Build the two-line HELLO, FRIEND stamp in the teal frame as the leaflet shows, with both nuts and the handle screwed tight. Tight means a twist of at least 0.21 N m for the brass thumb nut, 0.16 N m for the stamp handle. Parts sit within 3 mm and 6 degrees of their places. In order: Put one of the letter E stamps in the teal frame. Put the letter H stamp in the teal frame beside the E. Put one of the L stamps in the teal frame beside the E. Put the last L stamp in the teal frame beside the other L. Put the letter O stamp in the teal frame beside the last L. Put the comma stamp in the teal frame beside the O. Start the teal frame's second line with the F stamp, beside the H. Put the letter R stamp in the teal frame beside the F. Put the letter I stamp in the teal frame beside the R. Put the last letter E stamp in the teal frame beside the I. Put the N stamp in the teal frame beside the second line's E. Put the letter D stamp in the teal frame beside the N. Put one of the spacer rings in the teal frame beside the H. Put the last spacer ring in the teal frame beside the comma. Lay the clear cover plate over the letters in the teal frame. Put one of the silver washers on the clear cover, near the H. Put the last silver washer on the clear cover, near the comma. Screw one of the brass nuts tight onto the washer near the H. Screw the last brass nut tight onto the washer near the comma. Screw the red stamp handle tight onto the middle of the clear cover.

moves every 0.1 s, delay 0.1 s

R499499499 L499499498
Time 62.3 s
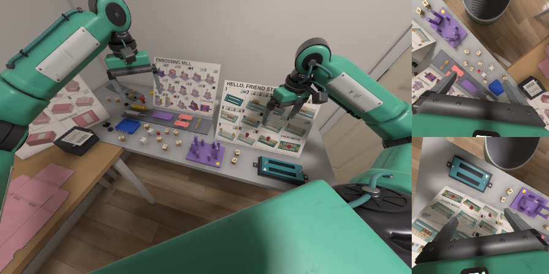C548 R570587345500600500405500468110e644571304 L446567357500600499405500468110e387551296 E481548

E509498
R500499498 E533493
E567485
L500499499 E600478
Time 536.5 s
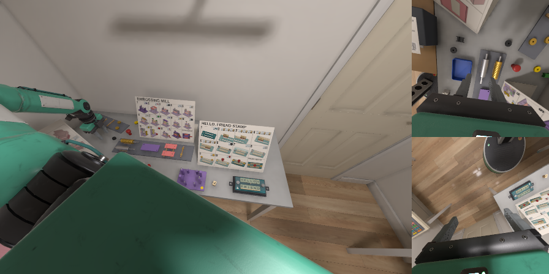C551 R634586257500600500413500549110e653570176 L350660380500600500514500599042e361544313 E529552

B533544499
B537549499
B539552499
B540552500
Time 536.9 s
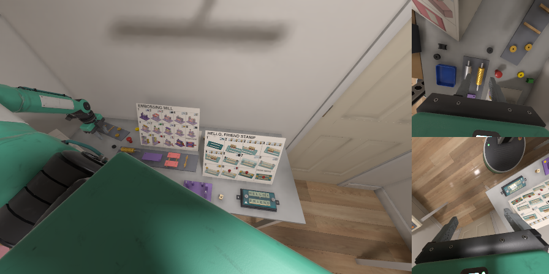C552 R634586257500600499413500549110e653570174 L350661379500600500514500599042e362544311 E529552

B540551500
B537548500
B533544500
B528537500
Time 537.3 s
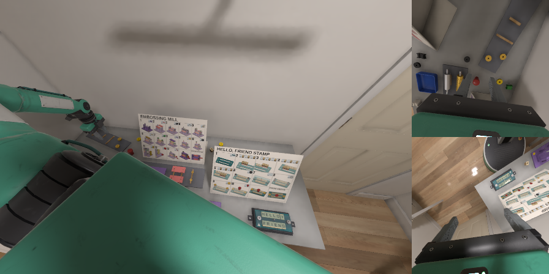C552 R634586256500600499413501549110e654569173 L350662378500600500514500599042e363544310 E529552

B522529500
B515519499
B507509500
hold
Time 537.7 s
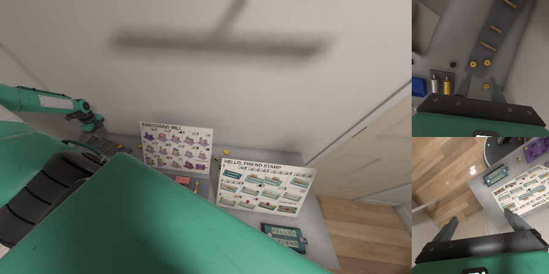C552 R635586255500600499413501549110e654569171 L351662377500600500514500599042e363543309 E529552

hold
hold
hold
hold
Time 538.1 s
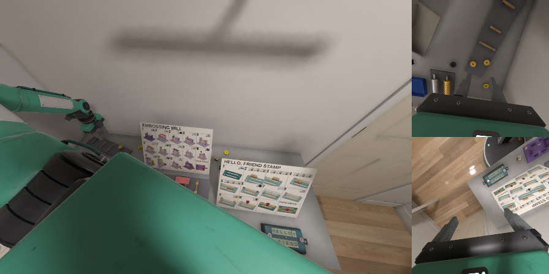C552 R634586256500600500413500549110e653569174 L350661379500600500514500599042e362543312 E529552

hold
hold
hold
hold
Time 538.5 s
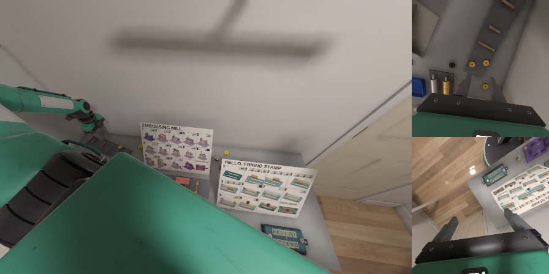C552 R634586256500600499413501549110e654570173 L350661378500600500514500599042e362544311 E529552

hold
L500507501500502500503
L500517503500503500500
L502527505500505500495
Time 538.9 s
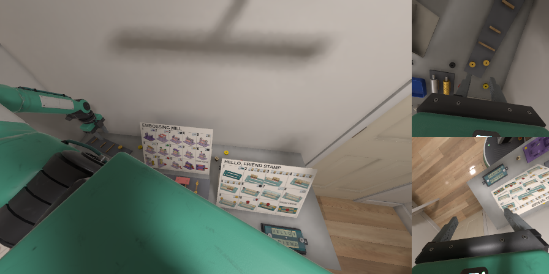C552 R634586256500600499413500549110e653570174 L350662379500600500515500599045e362545311 E529552

L502534508500507500500
L502542509500508500500
L502546509501508500500
L503541507501507501500
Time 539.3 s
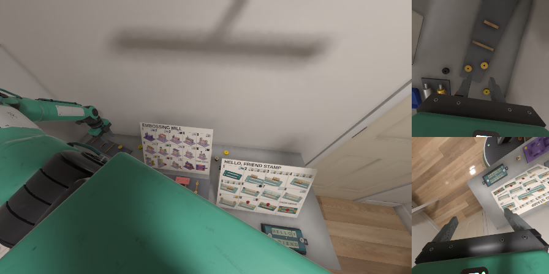C552 R634586256500600499413500549110e653570174 L351677382500600499524501597040e364560315 E529552

L503532504501506501500
L502522501
L501515500
L500511499
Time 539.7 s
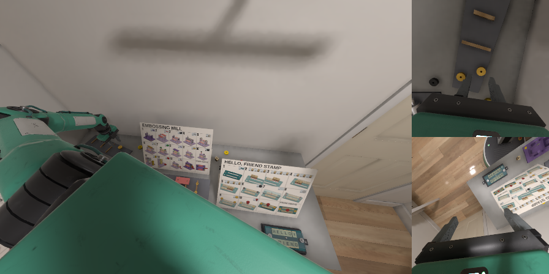C552 R634586256500600499413500549110e654569173 L352692384500600500532500595040e367575317 E529552

L500511499500500500500
L499509499
L500507499
L500504499
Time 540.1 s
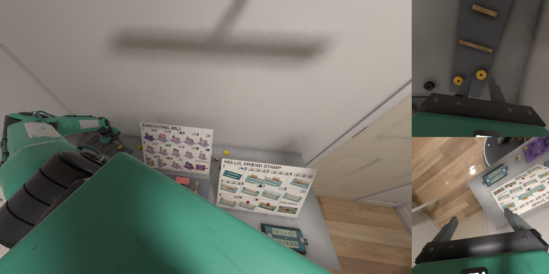C552 R634586256500600499413500549110e653569173 L352697385500600500532500595040e369580317 E529552

L501503498
hold
hold
hold
